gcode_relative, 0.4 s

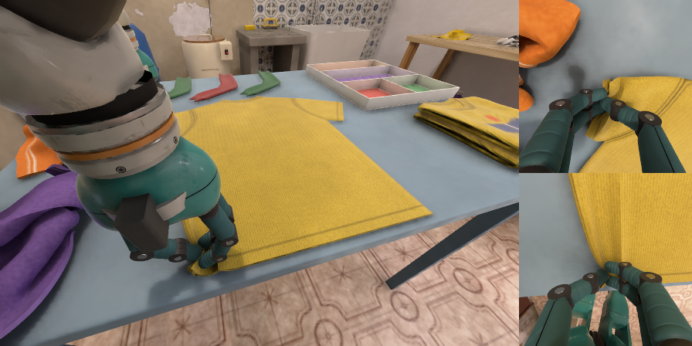R 262 112 15, 2 -4 -100, 50 -87 4, 0, tips 0 -4 141, 12 6 144, -12 6 144. L 512 355 15, 2 -1 -100, 88 -48 2, 0, tips 0 1 140, 12 -6 144, -12 -7 145. Base. Head 14 43. Camera 188 20 227, 71 18 -68, 25 -97 0

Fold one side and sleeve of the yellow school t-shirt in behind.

T1 G91 G1 X0.3 Y0.1 Z1.7 A0.8 B0.2 C0.0 S0.0
T1 M100 (index) 0.0 -0.9 0.0
T1 M100 (middle) 0.0 -1.2 -0.7
T2 G91 G1 X1.3 Y-0.6 Z4.4 A0.7 B0.4 C-0.5 S0.0
T2 M100 (thumb) 0.0 -1.1 -0.3
T2 M100 (index) 0.0 1.3 0.2
T2 M100 (middle) 0.0 2.0 -0.9
